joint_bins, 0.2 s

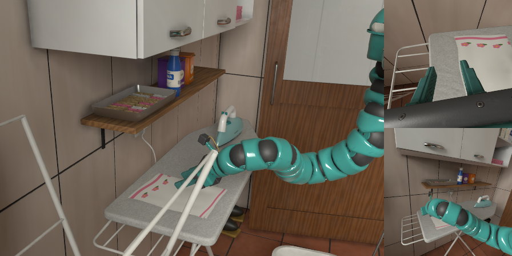R joints -46 4 22 33 -2 -37 44, 633 42 1025, 82 -10 -57, 0 -98 17, 41. Torso joints 775. Camera 272 985 1567, 32 -88 -35, -94 -35 4

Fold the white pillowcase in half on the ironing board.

done
